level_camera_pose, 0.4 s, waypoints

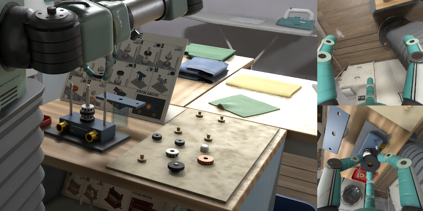R -139 365 1309, 0 100 0, -52 0 -85, 37, tips 0 -25 146, 23 13 146, -24 14 146. L -612 253 1231, 0 100 0, 99 0 -15, 142, tips 0 82 147, 71 -41 147, -71 -41 147. Base. Camera 1429, 2 33 95, 100 -7 0
R465591577500600500448500415037t500500500i500500500m500500500 L347563558500600500599500485142t500500500i500500500m500500500 B500500500

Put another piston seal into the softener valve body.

R456597581500600500448500414022t500510496i486493494m514494494
